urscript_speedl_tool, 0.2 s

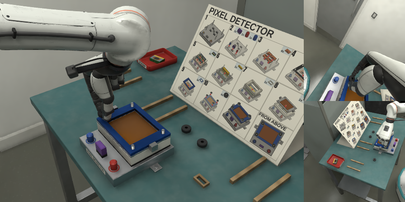R -136 510 665, 0 100 0, -51 0 86, 10, tips 22 44 176, 22 86 178, 10 64 89, -15 61 79, -31 59 72. Base. Camera 611, -1 59 81, 100 2 0

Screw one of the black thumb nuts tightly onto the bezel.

speedl(in_tool([0.000, -0.001, 0.006, 0.00, 0.00, 0.00]), a=5)
rq_move(255)
set_thumb([0.000, 0.000, 0.000])
set_index([0.000, 0.000, 0.000])
set_middle([0.000, 0.000, 0.000])
set_ring([0.000, 0.000, 0.000])
set_little([0.000, 0.000, 0.000])
set_base([0.000, 0.000, 0.00])
